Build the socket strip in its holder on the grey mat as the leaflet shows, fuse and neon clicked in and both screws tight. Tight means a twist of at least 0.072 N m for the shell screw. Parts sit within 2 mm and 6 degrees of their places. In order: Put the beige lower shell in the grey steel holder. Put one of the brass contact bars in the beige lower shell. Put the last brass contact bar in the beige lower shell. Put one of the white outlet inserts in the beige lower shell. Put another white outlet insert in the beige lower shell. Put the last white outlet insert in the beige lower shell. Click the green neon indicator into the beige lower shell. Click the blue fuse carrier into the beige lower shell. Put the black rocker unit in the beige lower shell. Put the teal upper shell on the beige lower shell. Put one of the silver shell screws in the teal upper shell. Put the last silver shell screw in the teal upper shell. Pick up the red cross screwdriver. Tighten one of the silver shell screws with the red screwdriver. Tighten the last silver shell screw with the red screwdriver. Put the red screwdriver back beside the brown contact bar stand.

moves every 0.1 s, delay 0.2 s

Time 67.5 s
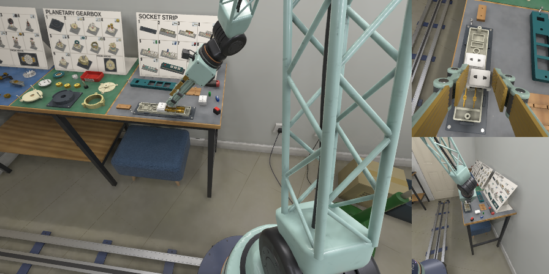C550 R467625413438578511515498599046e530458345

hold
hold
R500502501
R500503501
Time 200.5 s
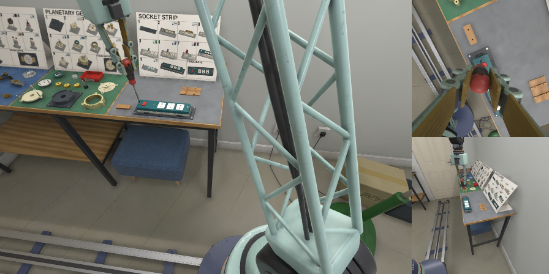C550 R428590416500600500563500577031e492458330

R500495500500495500500
R500495499500481500500
R500497499500467500500
R500500500500459500500
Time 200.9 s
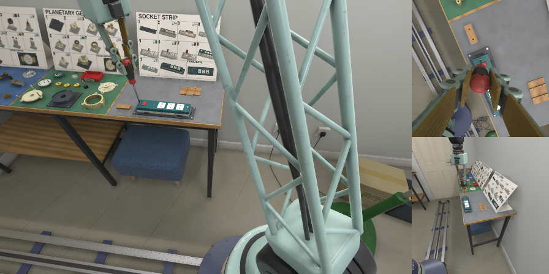C550 R428588416500600500559500581031e493458329

R501499500500458500500
R501499500500458500500
R501500500500458500500
R500500500500458500500
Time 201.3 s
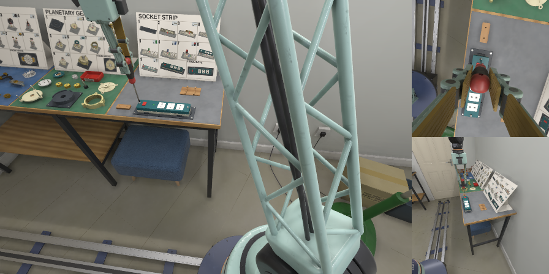C550 R428588416500600500504500600031e493458329

R500500500500457500500
R501500500500457500500
R501500500500458500500
R501500500500458500500
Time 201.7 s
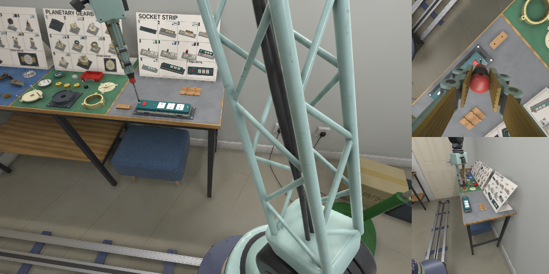C550 R428588416500600500444500583031e493458329

R500500500500457500500
R500500500500457500500
R500500500500457500500
R501500500500457500500
